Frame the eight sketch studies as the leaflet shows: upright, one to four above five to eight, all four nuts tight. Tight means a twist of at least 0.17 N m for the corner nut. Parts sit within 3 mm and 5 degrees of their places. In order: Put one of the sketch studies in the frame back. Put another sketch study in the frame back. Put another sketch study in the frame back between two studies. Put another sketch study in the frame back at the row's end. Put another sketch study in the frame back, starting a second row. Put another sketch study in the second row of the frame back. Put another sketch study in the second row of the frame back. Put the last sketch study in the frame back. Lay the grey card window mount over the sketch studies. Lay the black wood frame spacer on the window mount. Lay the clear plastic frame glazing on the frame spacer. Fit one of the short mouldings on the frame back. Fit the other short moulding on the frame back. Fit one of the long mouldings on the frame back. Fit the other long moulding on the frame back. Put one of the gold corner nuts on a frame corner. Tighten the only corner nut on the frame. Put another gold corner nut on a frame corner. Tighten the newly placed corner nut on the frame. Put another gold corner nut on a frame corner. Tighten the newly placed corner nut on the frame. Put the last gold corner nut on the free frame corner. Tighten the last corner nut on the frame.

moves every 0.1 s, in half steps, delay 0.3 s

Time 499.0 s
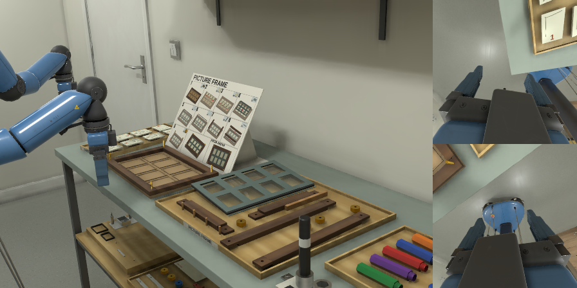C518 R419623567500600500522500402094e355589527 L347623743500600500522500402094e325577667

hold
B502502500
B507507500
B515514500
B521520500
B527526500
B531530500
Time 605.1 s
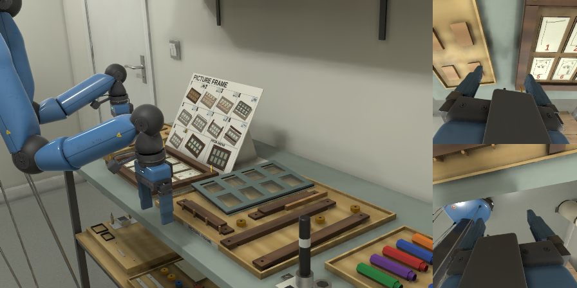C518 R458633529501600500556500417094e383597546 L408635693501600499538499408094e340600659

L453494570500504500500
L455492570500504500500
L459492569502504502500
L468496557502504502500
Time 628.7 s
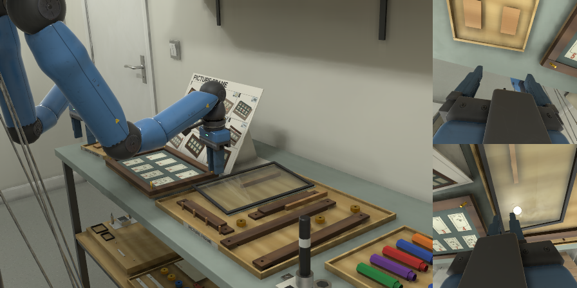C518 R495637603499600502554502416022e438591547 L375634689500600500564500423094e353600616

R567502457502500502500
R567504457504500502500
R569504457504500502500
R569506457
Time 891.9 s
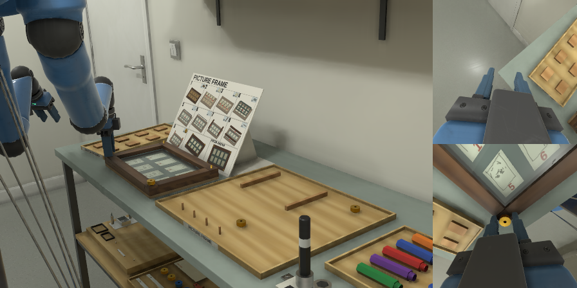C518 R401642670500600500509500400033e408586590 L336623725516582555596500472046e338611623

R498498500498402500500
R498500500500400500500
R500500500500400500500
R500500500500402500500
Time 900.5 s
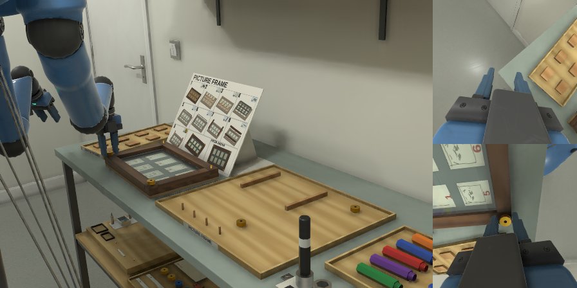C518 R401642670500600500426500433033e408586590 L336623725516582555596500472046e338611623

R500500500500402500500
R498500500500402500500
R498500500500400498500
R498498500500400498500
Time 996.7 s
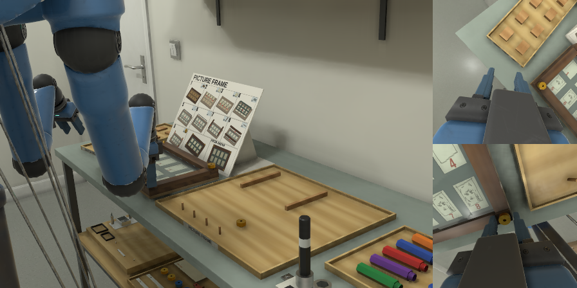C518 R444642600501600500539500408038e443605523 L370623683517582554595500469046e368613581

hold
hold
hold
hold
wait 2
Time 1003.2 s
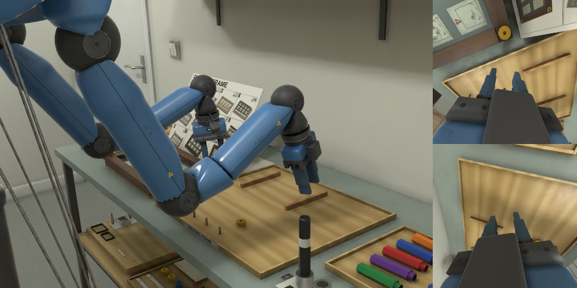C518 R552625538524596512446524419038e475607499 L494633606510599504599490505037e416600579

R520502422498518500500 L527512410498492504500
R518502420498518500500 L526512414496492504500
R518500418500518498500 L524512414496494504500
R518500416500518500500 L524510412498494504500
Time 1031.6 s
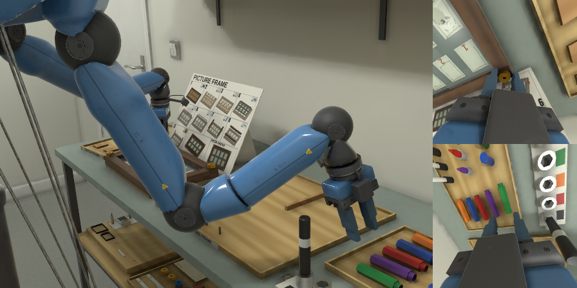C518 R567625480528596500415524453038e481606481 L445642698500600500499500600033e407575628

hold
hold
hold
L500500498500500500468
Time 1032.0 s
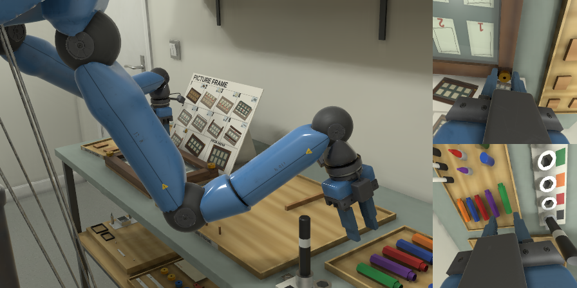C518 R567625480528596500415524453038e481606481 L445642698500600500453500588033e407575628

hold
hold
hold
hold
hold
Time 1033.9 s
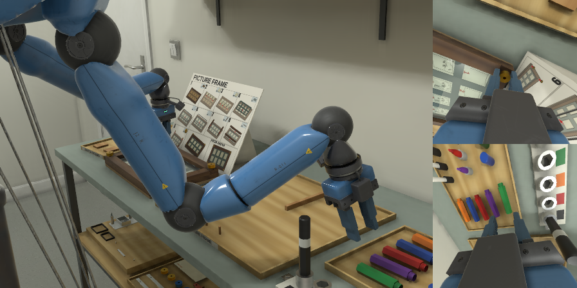C518 R567625480528596500415524453038e481606481 L445642698500600500574500567024e406575628

L502498498500596500500
L502500500500598500500
L500500500500598498500
L500500500500596498500
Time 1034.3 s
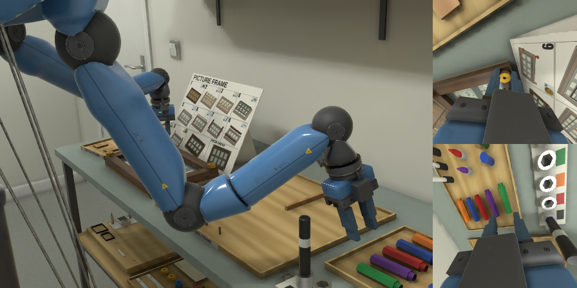C518 R567625480528596500415524453038e481606481 L444642698500600500600500499024e407575628

L500498500500596500500
L500498500500598500500
L500498500500598498500
L500498500500596498500
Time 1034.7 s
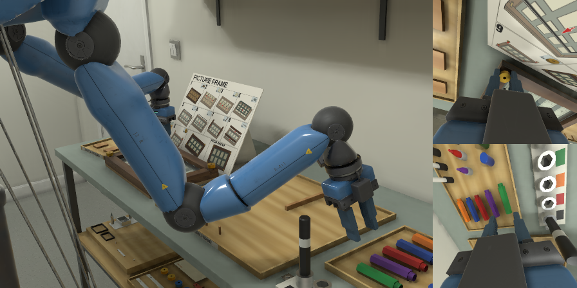C518 R567625479528596500415524453038e481606481 L444642698500600500572500431024e407575628

L502498500500596500500
L502498498502596500500
L502498498502598498500
L502498498500598500500
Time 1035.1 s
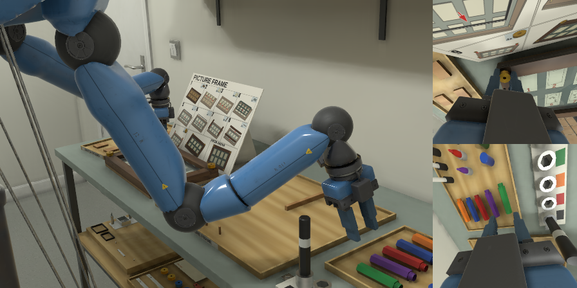C518 R567625480528596500415524453038e481606481 L444642698500600499506499400024e406575628

L502498500500596500500
L502496500500596500500
L502498500500598500500
L502498500500594500500
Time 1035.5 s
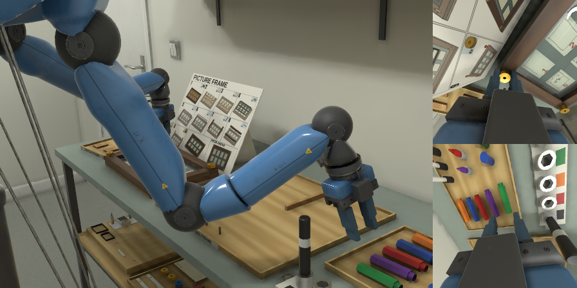C518 R567625480528596500415524453038e481606481 L444642698500600500436500423024e406575628

L502498500500576500500
L502498500500554500500
L500498500500528500500
hold
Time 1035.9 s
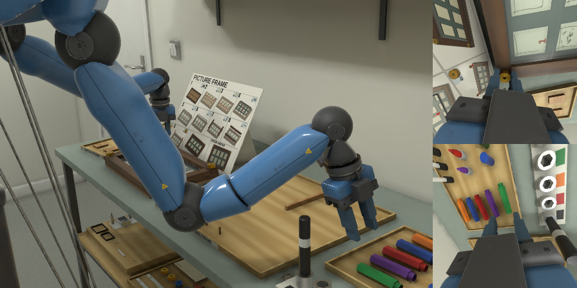C518 R567625480528596500415524453038e481606481 L444642698500600500401500484024e407575628

hold
L502498500500500500514
L502498500500500500509
hold
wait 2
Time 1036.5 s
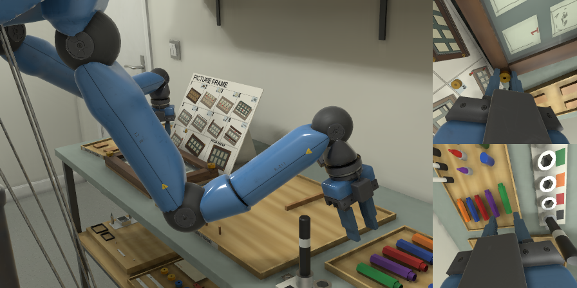C518 R567625480528596500415524453038e481606481 L444642698500600500400500502024e407575628

hold
L498500498500498500500
L498500500500484500500
L498500500500466500500
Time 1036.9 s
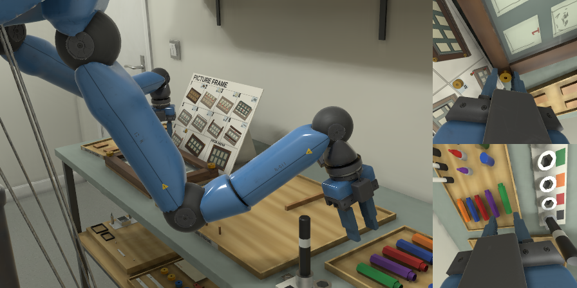C518 R567625479528596500415524453038e481606481 L445642698500600500400500502033e407574628

L498498500500438500500
L498500500500414500500
L500500500500404500500
L500500500500402500500
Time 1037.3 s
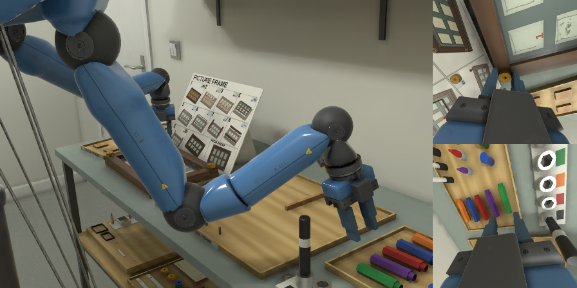C518 R567625480528596500415524453038e481606481 L445642698500600500401500483033e407575628

L500498500500400500500
L498498500500402500500
L498500498500402500500
L500500498500402500500
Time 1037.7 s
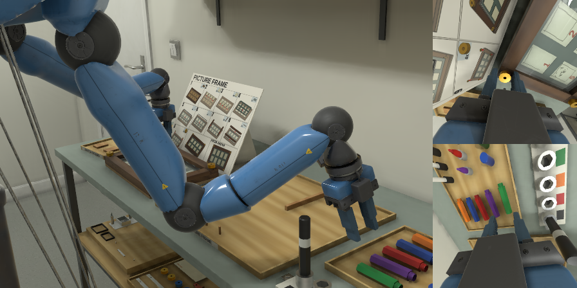C518 R567625480528596500415524453038e481606481 L444642698500600500439500421033e407575628

L500498498500402500500
L500498500500400500500
L500500500500400500500
L500500500500402500500
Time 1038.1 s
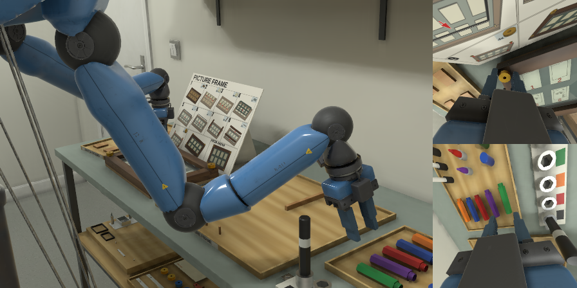C518 R567625480528596500415524453038e481606481 L444642698500600500510500401033e406575628

L500500500500402498500
L500498500500402498500
L500500500498402500500
L500500500498402500500
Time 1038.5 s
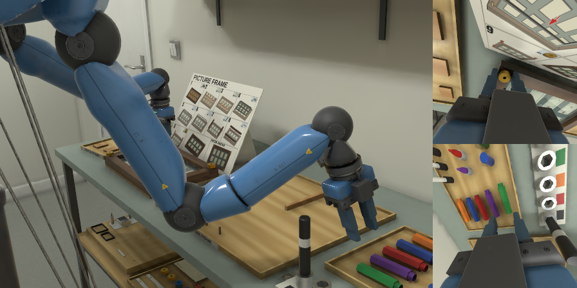C518 R567625480528596500415524453038e481606481 L444642698500600500576500435033e406575628

L500500500500402500500
L500500500500400500500
L500498500500400500500
L500498500500402500500
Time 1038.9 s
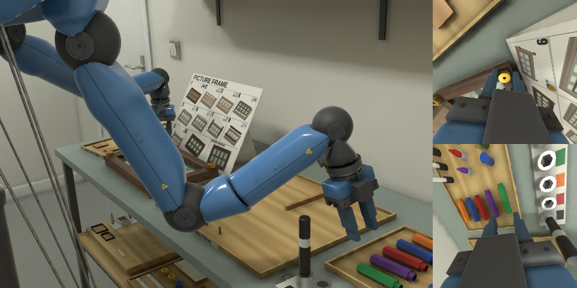C518 R567625480528596500415524453038e481606481 L444642698500600500600500506033e407574628

L500500498500402500500
L500500498500402500500
L500498500500402500500
L500498500500402500500
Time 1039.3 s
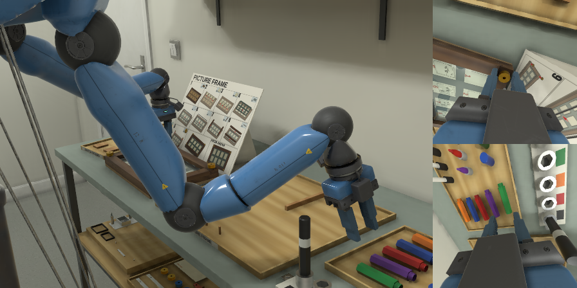C518 R567625480528596500415524453038e481606481 L445642698500600500568500573033e406575628

L498500500500402500500
L498500498500404500500
L498500500500428500500
L500500500500454500500
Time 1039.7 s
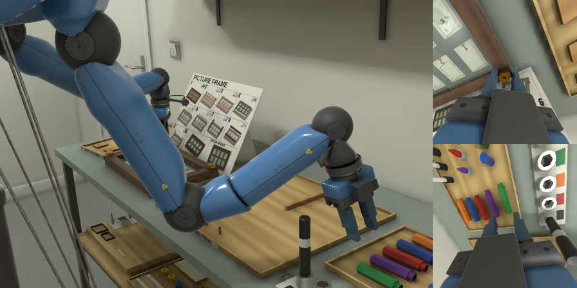C518 R567625480528596500415524453038e481606481 L445642698500600500499500600033e406575628

L500500500500478500500
L500500500500494500500
hold
L500498500500500500468
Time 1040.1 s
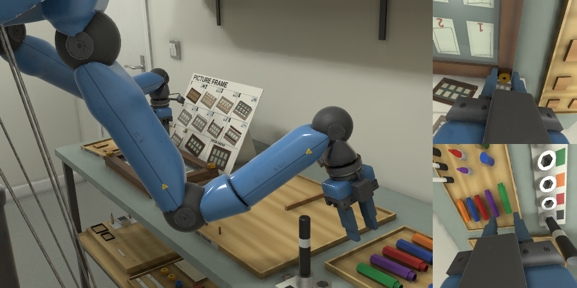C518 R567625480528596500415524453038e481606481 L445642698500600500453500588033e406575628

hold
hold
hold
hold
hold
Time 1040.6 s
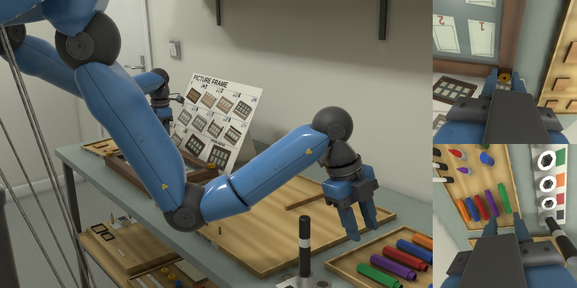C518 R567625480528596500415524453038e481606481 L445642698500600500452500588032e406575628

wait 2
L500500498500522500500
L500500498500546500500
L500500498500568500500
L500500500500588500500
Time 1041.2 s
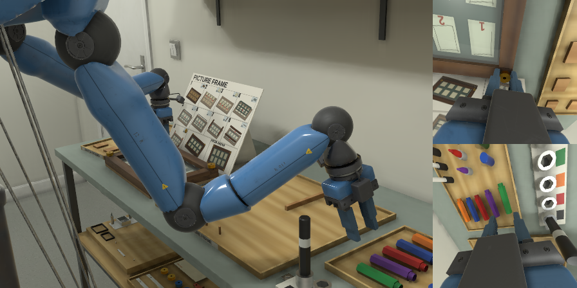C518 R567625480528596500415524453038e481606481 L445642698500600500454500589024e406575628

L500500500500596500500
L500500500500596500500
L500500500500596500500
L500500498500596500500
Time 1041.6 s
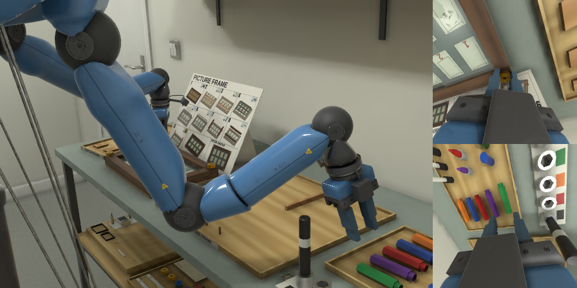C518 R567625480528596500415524453038e481606481 L445642698500600500510500600024e406575628

L500500498500598498500
L500500498500598498500
L500500498500596500500
L502500500500596500500
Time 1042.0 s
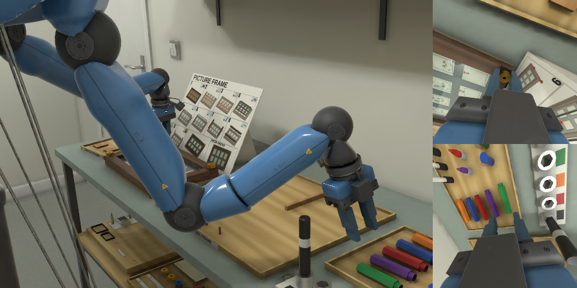C518 R567625480528596500415524453038e481606481 L445642698500600500574500567024e407575628

L502500500500596500500
L500500500500598500500
L500500500500598500500
L500500500500596498500
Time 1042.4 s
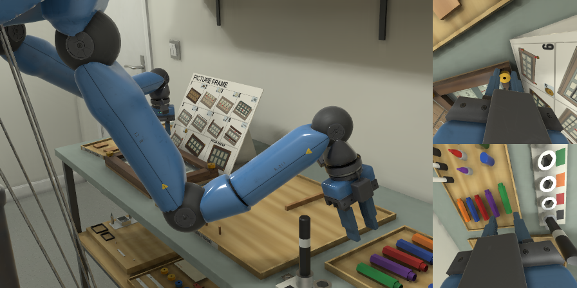C518 R567625480528596500415524453038e481606481 L444642698500600500600500499024e407574628

L500498498500596498500
L500498498502598500500
L500498498500596500500
L500496500500596500500
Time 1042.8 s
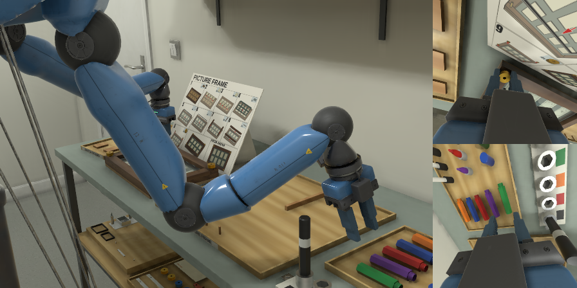C518 R567625480528596500415524453038e481606481 L444642698500600500572500431024e407574628

L500496500500598500500
L500496500500598500500
L500496500500596500500
L500496500500596500500
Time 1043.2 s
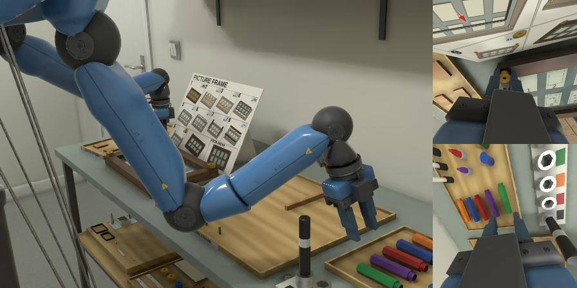C518 R567625480528596500415524453038e481606481 L444642698500600500506500400024e407575628

L500496500500596498500
L500496502500596498500
L500496502500598500500
L500496502502594500500
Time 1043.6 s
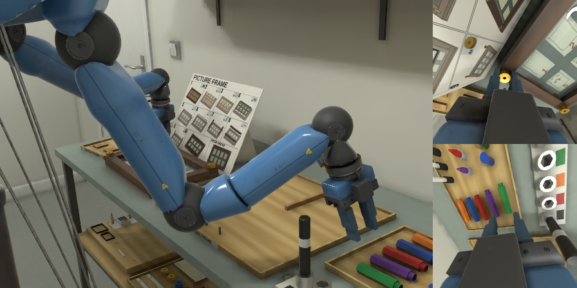C518 R567625480528596500415524453038e481606481 L444642698500600500436500423024e407575628

L500496502502576500500
L500496500502554500500
L500496500502528500500
L500496500500510500500
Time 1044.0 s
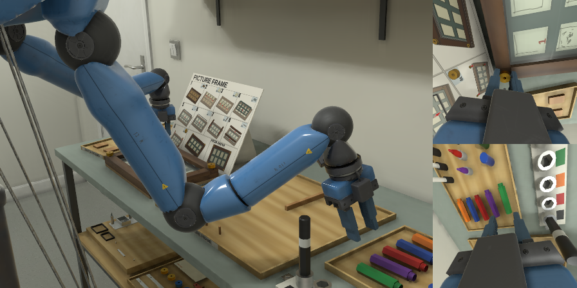C518 R567625480528596500415524453038e481606481 L444642698500600499401500484024e407574628

hold
hold
hold
hold
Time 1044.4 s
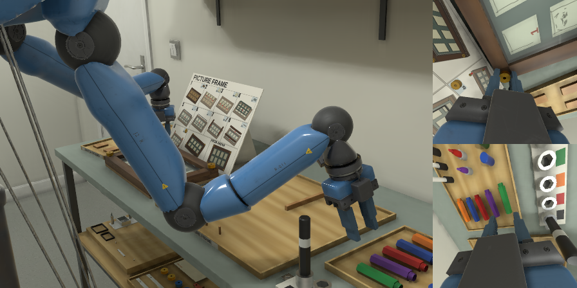C518 R567625480528596500415524453038e481606481 L444642698500600500400500503024e407575628

L500496502500498498514
L500496502500498498510
L500496502502500500500
hold
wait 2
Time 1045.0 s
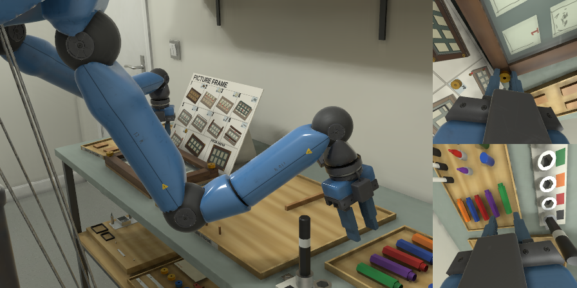C518 R567625480528596500415524453038e481606481 L445642698500600500400500502029e406575628

L498502498498492500500
L498502498498476500500
L500500500500452500500
L500500500500424500500
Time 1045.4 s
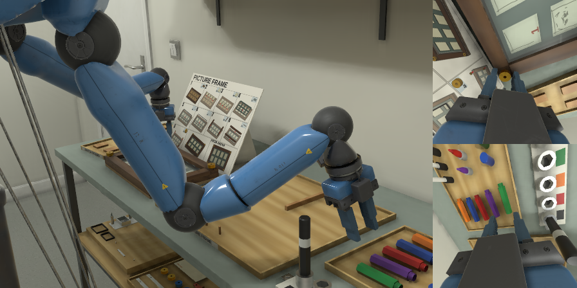C518 R567625480528596500415524453038e481606481 L445642698500600500400500501034e406575628

L500500500500408500500
L500500500500402500500
L500500500500400500500
L500498500500402500500
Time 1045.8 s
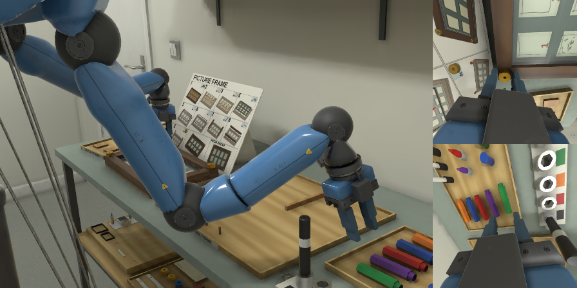C518 R567625480528596500415524453038e481606481 L444642698500600500409500458034e406574628

L500498500500402500500
L500500498500402500500
L502500498498402500500
L502498498498400500500
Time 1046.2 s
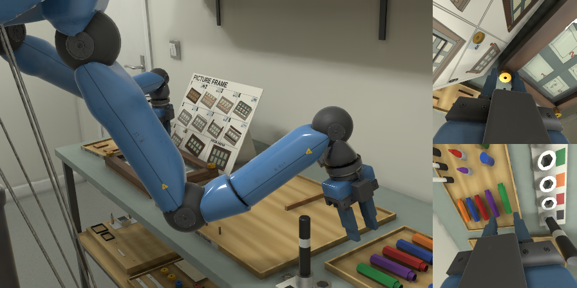C518 R567625480528596500415524453038e481606481 L444642698500600500464500407034e406575628

L500498500500400500500
L498500498500402500500
L498500498500402500500
L498500500500402500500
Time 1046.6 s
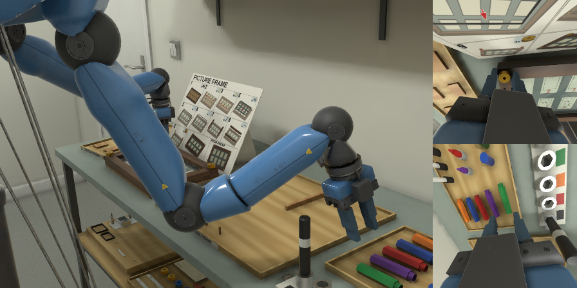C518 R567625480528596500415524453038e481606481 L445642698500600500539500408034e407574628

L500498500500402500500
L500498500498402500500
L500500500498402500500
L500500500500400500500
